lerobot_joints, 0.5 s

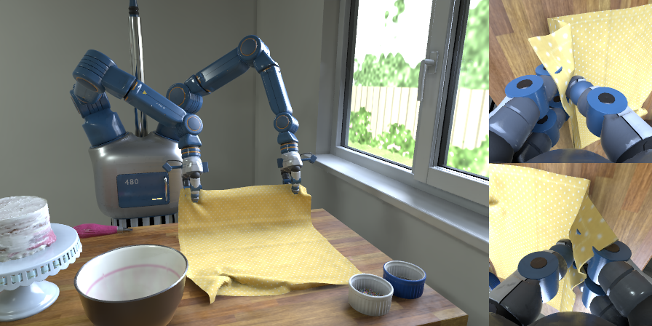R joints -13 73 36 101 -101 61 -73, 443 154 127, 42 0 -91, -91 -7 -42, 0, tips 0 -4 116, 17 10 120, -18 9 120. L joints 50 36 8 104 -1 10 127, 444 483 127, 42 0 -91, 91 -8 42, 0, tips 0 6 116, 16 -9 120, -17 -8 120. Torso joints 361. Camera 1453 34 469, -94 26 -23, 26 96 1
{"right_j1.pos": -13.4, "right_j2.pos": 73.4, "right_j3.pos": 35.9, "right_j4.pos": 100.7, "right_j5.pos": -101.3, "right_j6.pos": 61.0, "right_j7.pos": -72.7, "right_grip.pos": 0, "right_thumb_x.pos": 0.0, "right_thumb_y.pos": -4.3, "right_thumb_z.pos": 116.2, "right_index_x.pos": 17.3, "right_index_y.pos": 9.7, "right_index_z.pos": 120.3, "right_middle_x.pos": -18.1, "right_middle_y.pos": 8.7, "right_middle_z.pos": 119.9, "left_j1.pos": 49.9, "left_j2.pos": 35.8, "left_j3.pos": 7.7, "left_j4.pos": 103.8, "left_j5.pos": -1.0, "left_j6.pos": 9.7, "left_j7.pos": 127.2, "left_grip.pos": 0, "left_thumb_x.pos": 0.0, "left_thumb_y.pos": 5.6, "left_thumb_z.pos": 116.4, "left_index_x.pos": 16.2, "left_index_y.pos": -9.0, "left_index_z.pos": 119.5, "left_middle_x.pos": -17.2, "left_middle_y.pos": -8.2, "left_middle_z.pos": 119.7, "t1.pos": 361.0}

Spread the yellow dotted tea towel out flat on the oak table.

{"right_j1.pos": -14.2, "right_j2.pos": 66.9, "right_j3.pos": 37.0, "right_j4.pos": 95.0, "right_j5.pos": -101.3, "right_j6.pos": 62.6, "right_j7.pos": -82.7, "right_grip.pos": 0, "right_thumb_x.pos": 0.0, "right_thumb_y.pos": 0.1, "right_thumb_z.pos": 113.4, "right_index_x.pos": 15.0, "right_index_y.pos": 4.9, "right_index_z.pos": 118.3, "right_middle_x.pos": -14.8, "right_middle_y.pos": 4.7, "right_middle_z.pos": 118.5, "left_j1.pos": 50.8, "left_j2.pos": 32.2, "left_j3.pos": 15.8, "left_j4.pos": 98.2, "left_j5.pos": 1.3, "left_j6.pos": 12.3, "left_j7.pos": 124.3, "left_grip.pos": 0, "left_thumb_x.pos": 0.0, "left_thumb_y.pos": 0.0, "left_thumb_z.pos": 113.0, "left_index_x.pos": 15.6, "left_index_y.pos": -5.5, "left_index_z.pos": 117.7, "left_middle_x.pos": -15.6, "left_middle_y.pos": -5.0, "left_middle_z.pos": 118.1, "t1.pos": 359.8}
